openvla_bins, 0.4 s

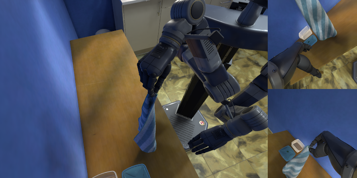R 59 10 435, -5 80 60, -73 38 -57, 0, tips 15 40 123, 18 54 124, 6 45 63, -10 43 56, -22 42 51. L 311 236 662, 3 58 81, 96 -24 14, 96, tips 15 12 123, 21 -106 124, 4 -106 125, -13 -107 122, -28 -104 102. Camera 906, -3 -58 -81

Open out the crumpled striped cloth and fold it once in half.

128 128 128 128 128 128 0 128 128 128 128 128 128 128 128 128 128 128 128 128 128 128 128 128 128 128 128 128 255 128 128 128 128 128 128 128 128 128 128 128 128 128 128 128
